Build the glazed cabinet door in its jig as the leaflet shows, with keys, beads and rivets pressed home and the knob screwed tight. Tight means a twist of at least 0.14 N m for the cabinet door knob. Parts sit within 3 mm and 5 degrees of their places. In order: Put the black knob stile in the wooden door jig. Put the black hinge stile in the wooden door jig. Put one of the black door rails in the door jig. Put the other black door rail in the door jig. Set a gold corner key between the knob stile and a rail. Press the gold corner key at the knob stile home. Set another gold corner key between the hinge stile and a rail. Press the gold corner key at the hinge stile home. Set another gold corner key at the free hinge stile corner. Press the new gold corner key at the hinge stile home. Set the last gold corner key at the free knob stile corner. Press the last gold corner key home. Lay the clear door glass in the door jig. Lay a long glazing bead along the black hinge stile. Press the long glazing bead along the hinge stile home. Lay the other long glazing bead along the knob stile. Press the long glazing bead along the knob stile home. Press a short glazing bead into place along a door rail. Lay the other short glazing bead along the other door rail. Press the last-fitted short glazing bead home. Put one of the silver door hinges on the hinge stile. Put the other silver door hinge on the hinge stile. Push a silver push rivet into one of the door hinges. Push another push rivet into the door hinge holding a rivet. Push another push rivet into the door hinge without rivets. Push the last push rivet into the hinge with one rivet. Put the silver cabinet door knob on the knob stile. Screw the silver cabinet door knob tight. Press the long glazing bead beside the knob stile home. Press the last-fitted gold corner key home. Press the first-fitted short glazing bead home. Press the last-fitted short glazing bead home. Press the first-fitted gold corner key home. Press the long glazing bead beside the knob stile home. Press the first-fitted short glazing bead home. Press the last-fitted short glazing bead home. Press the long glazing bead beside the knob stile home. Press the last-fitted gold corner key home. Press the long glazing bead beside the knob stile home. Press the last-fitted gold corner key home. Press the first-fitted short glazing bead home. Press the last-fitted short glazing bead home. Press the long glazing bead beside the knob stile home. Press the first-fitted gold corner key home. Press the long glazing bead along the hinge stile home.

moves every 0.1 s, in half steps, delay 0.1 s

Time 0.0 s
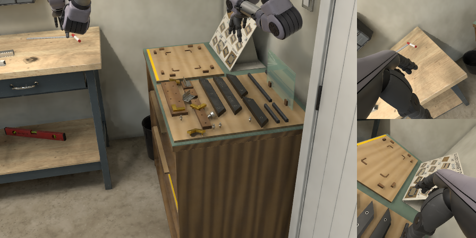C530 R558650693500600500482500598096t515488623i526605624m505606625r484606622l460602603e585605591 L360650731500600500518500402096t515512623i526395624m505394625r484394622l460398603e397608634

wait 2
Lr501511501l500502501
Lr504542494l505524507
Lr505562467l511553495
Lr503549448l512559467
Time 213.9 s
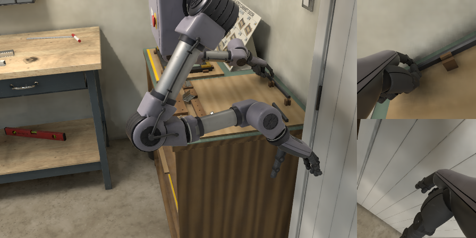C530 R576686492501600490598502522096t515488623i526605624m505606625r484606622l460602603e472636477 L589706694512599506411514457000t533422594i526390621m505460564r489463558l473464555e487647652

L479500493
L479500495
L481496494
L489478496
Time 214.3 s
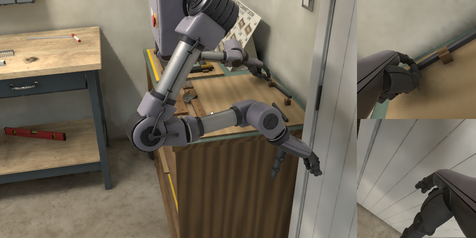C530 R576686492501600490598502522096t515488623i526605624m505606625r484606622l460602603e472636476 L584706692513599506411514457000t533422594i526390621m505460564r489463558l473464555e482646652

L498458501
L504438503
L504434503
L500444500
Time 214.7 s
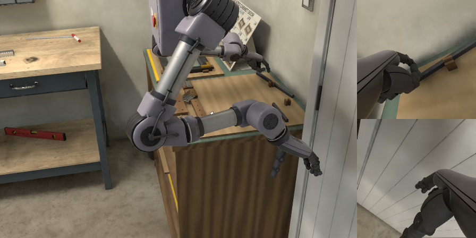C530 R576686492501600490598502522096t515488623i526605624m505606625r484606622l460602603e472636476 L584697692513599506411514457000t533422594i526390621m505460564r489463558l473464555e478643656

L500462500
L500480500
L500492500
hold
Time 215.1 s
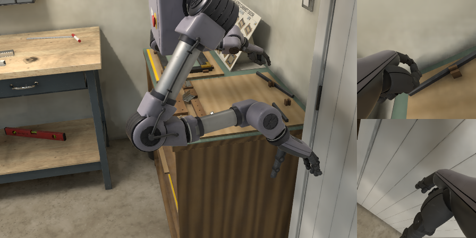C530 R576686492501600490598502522096t515488623i526605624m505606625r484606622l460602603e472636476 L584690692513599506411514457000t533422594i526390621m505460564r489463558l473464555e476639662

hold
Lt500502502
Lt499516515i500501501m500502511r500500501
Lt493547531i500504503m500490541r500499503l500499501
Lt488569528i499505504m500459557r500499504l500499502
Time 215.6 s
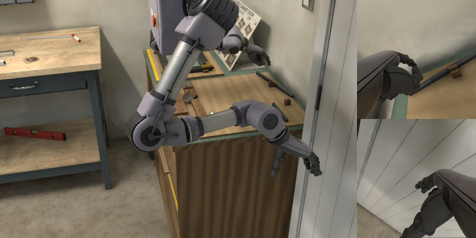C530 R576686492501600490598502522096t515488623i526605624m505606625r484606622l460602603e472636477 L584690692512599506411514457000t533431605i526390622m505462572r489463559l473464555e476639662

Lt486569512i499507503m500435544r500499504l500499504
Lt489541500i500502501m500446519r500498504l500499504
Lt493523496m500473502r500498504
Lt497510497m500490499
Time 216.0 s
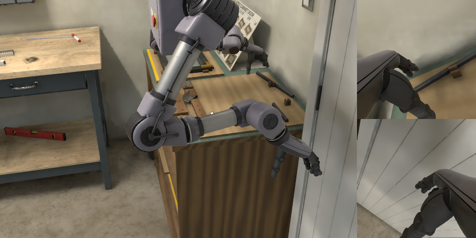C530 R576686492501600490598502522096t515488623i526605624m505606625r484606622l460602603e472636477 L584690692512599506411514457091t517504625i526397625m505399626r489461564l473463559e476639662

Lm500496499
L502502499t499495501i500504501m500503500
L506502499t499490501i499508501m500508500
L510504497499502503500t500488501i499510501m500511500
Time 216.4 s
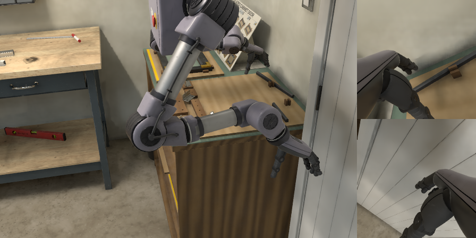C530 R576686492501600490598502522096t515488623i526605624m505606625r484606622l460602603e472636477 L584690692512599506411514457096t515508624i526398625m505397625r489460566l473462560e476639662

L513506498t500490500i499510500m500511500
L514508497497502504500i499510500m500511500
L517508498497502504500i499510499m500510500
L519510497498502505500t500513498i499510500m500510500
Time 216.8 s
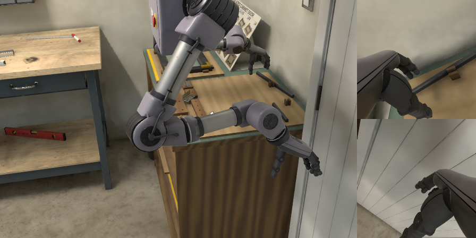C530 R576686492501600490598502522096t515488623i526605624m505606625r484606622l460602603e472636477 L586691692510599505410511458069t515496625i524412626m505411625r489460566l473462560e479641660

L521510496498502505500i499510500m500511500
L522510496498502505500i499510500m500511500
L523512497498502505500i499511500m500511500
L522512496498502505500i499511500m500511500
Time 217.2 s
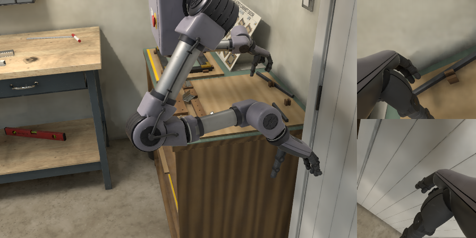C530 R576686492501600490598502522096t515488623i526605624m505606625r484606622l460602603e472636477 L591694691507600503409507460069t515508624i523425625m505425625r489460566l473462560e486644658

L522512496498502505500t500495501i500501500m500501500
L522512496496502506500t500486502i500502499m500502499r500500498l500500499
L521510496t500497500i500504500m500503500r500500499l500500499
L519510497498502505500t500498499m500505500r500500501l500500501
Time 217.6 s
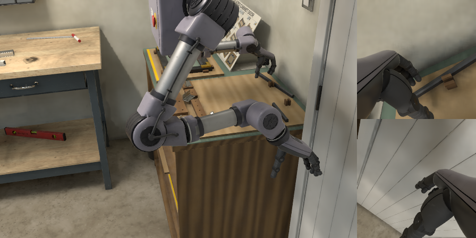C530 R576686492501600490598502522096t515488623i526605624m505606625r484606622l460602603e472636477 L595696690503600501408503461054t515500626i522431625m505431625r489460565l473462559e493646655

L516508496t500498499r500500501l500500501
L513506498499502503500t500492500
Lt500490500
Lt500489500
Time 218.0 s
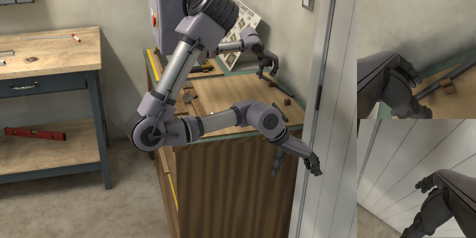C530 R576686492501600490598502522096t515488623i526605624m505606625r484606622l460602603e472636477 L598698690501600500408501462046t515496625i522435626m505435625r489460566l473462560e498647653

Lt500489500
Lt500489500
L500502500t500489500
L500516500498498501500t500489500
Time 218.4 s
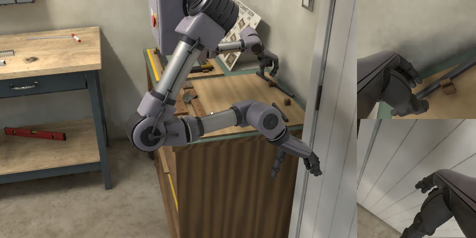C530 R576686492501600490598502522096t515488623i526605624m505606625r484606622l460602603e472636477 L598698690501600500408501462032t515482625i522435626m505435625r489460566l473462560e499647653

L500526500t500493500i500502500m500502500
L502526499t500494500i500505500m500505500
L501520502t500494500i499506500
Lt500494500i499506500m500505500
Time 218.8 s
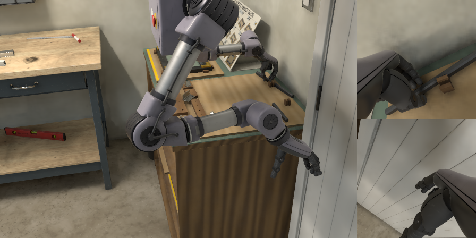C530 R576686492501600490598502522096t515488623i526605624m505606625r484606622l460602603e472636477 L598702690500600499408500461021t515473625i522437626m505437625r489460566l473462560e500648652

L500504500t500494500i499506500m500505500
Lt500494500m500505500
Li500501499m500505500
L497502499501500502500t501491497i500506498m500503498r500500499l500500499
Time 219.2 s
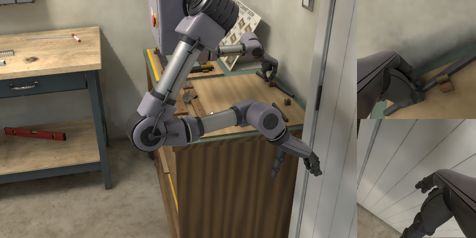C530 R576686492501600490598502522096t515488623i526605624m505606625r484606622l460602603e472636477 L598703690500600499408500461009t515467625i521443626m505443626r489460566l473462560e500648651

Lt502484494i499510496m500506496r500500497l500500497
Lt502478491i499513495m500510494
Li499513495r500500497l500500497
L500500500i499514495r500500497l500500498
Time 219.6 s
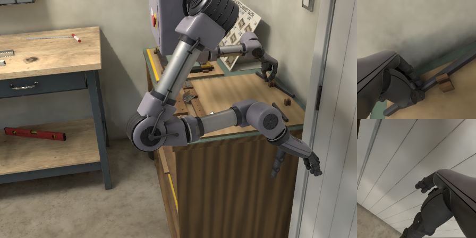C530 R576686492501600490598502522096t515488623i526605624m505606625r484606622l460602603e472636477 L598703690500600500408500461007t515465624i521444626m505443625r489460563l473462557e500648651

Lr500500497l500500498
L500484500r500500497l500500498
L500460500
L489440505503498496500r500499497l500499498
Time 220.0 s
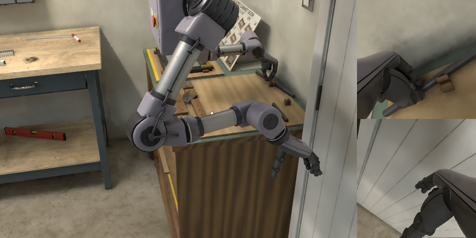C530 R576686492501600490598502522096t515488623i526605624m505606625r484606622l460602603e472636477 L598701690499600500408499461007t515465624i521444626m505444625r489460560l473462554e500648651

L470432512504494494500
L438448520507486487500
L411470528513480480500t503478492r500499499l500499498
L394486533518476478500
